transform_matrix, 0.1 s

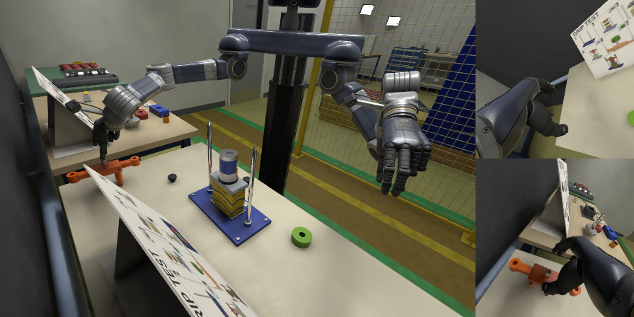R 591 -448 152, 21 -25 -95, -53 -84 11, 69, tips 15 5 124, 24 89 125, 6 89 125, -10 40 66, -21 39 60. L 543 349 252, 32 10 -94, -95 1 -32, 72, tips 15 -3 124, 24 -90 126, 6 -91 126, -10 -41 66, -21 -39 59. Base. Camera 1007 198 517, -80 -31 -51, -39 92 5
right matrix: 0.823 -0.528 0.208 0.591 -0.477 -0.842 -0.251 -0.448 0.308 0.107 -0.945 0.152; gripper: 0.069; thumb: 0.015 0.005 0.124; index: 0.024 0.089 0.125; middle: 0.006 0.089 0.125; ring: -0.010 0.040 0.066; little: -0.021 0.039 0.060
left matrix: 0.018 -0.947 0.321 0.543 -0.995 0.014 0.098 0.349 -0.098 -0.321 -0.942 0.252; gripper: 0.072; thumb: 0.015 -0.003 0.124; index: 0.024 -0.090 0.126; middle: 0.006 -0.091 0.126; ring: -0.010 -0.041 0.066; little: -0.021 -0.039 0.059
base: 0.000 0.000 0.000

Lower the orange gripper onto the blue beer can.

right matrix: 0.823 -0.528 0.208 0.590 -0.477 -0.842 -0.251 -0.449 0.307 0.107 -0.945 0.142; gripper: 0.070; thumb: 0.015 0.004 0.124; ring: -0.011 0.040 0.066; little: -0.021 0.040 0.059
left matrix: 0.018 -0.947 0.321 0.542 -0.995 0.014 0.098 0.349 -0.097 -0.322 -0.942 0.252; little: -0.021 -0.039 0.060
